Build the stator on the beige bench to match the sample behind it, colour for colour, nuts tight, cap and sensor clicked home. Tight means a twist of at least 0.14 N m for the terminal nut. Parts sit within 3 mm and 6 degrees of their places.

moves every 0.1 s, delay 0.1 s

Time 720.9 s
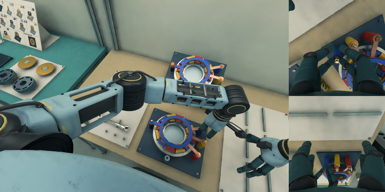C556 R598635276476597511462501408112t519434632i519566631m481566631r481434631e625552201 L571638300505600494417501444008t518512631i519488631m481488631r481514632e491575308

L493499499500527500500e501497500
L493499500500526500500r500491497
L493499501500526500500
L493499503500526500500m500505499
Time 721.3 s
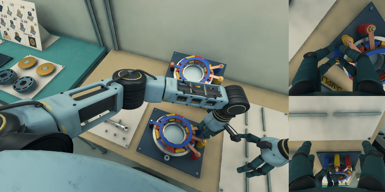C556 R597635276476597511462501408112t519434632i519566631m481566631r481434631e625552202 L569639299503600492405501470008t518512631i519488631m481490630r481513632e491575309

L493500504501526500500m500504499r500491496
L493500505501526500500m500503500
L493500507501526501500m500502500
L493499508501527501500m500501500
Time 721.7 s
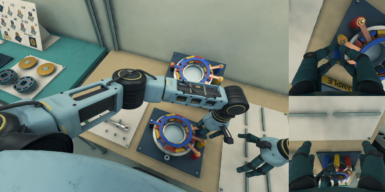C556 R598635277476597511462501408112t519434632i519566631m481566631r481434631e626553203 L568639298501600491400501498008t519512631i519488631m481492630r481512631e491575310

L494500509501527500500m500499500
L495501504501527500500m500498500r500498499
L495502502501526500500m500497501
L495502501501526500500m500496502r500501501
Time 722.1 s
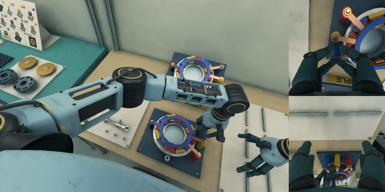C556 R598635276476597511462501408112t519434632i519566631m481566631r481434631e626552202 L567638299499600492404501527008t518512631i519488631m481492629r481507629e492573309

L495502501500526500500m500495502r500502501
L494502501500526501500m500495503r500503502e502495501
L494503502500526501500m500494503r500503502
L495503502500526501500m500493503r500504502
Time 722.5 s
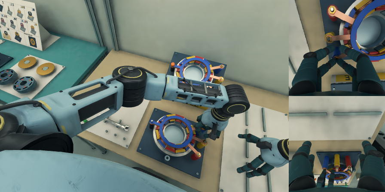C556 R598635276476597511462501408112t519434632i519566631m481566631r481434631e626553202 L566638300497600493415501552008t518512631i519488631m481491630r481508629e492572309

L495504503500527500500r500505502
L496504503499527500500r500506503
L496504503499527500500m500500499r500507503
L497504503499526501500m500502499r500507504
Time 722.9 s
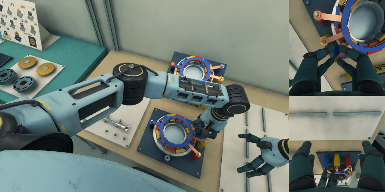C556 R598635276476597511462501408112t519434632i519566631m481566631r481434631e626552202 L565638301495600495433501575008t518512631i519488631m481485632r481508629e492571310

L497504503500526501500r500508504
L497504503500526500500r500509504
L497504504500526500500r500510505
L498504504499526500500
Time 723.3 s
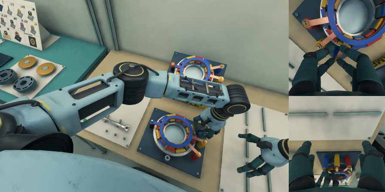C556 R598635276476597511462501408112t519434632i519566631m481566631r481434631e626552202 L564638302493600497457500590008t519512631i519488631m481487631r481509629e493570310

L498504505499526501500m500501500r500510505
L499504505500526501500r500511505
L499504504500522501500r500512505
L499504503500517500500r500513505
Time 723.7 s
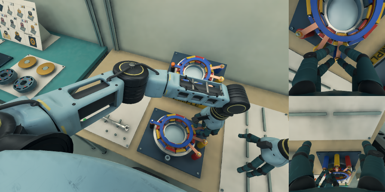C556 R598635276477597511462501408112t519434632i519566631m481566631r481434631e626552202 L563637303492600498484500599008t518512631i519488631m481488631r481509630e493569310

Le502497499
Lr500513504
Lr500501500
Lr500494497
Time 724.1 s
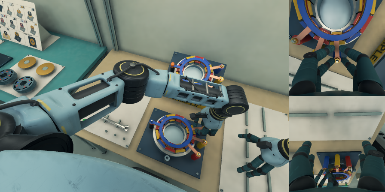C556 R598636276476597511462501408112t519434632i519566631m481566631r481434631e625552201 L563639303492600499495501600008t519512631i519488631m481487632r481521635e492569310

L498499499500500500500m500501499r500492497
Lr500493497
L499500500
Lt500506500i500494500m500495500r500503499
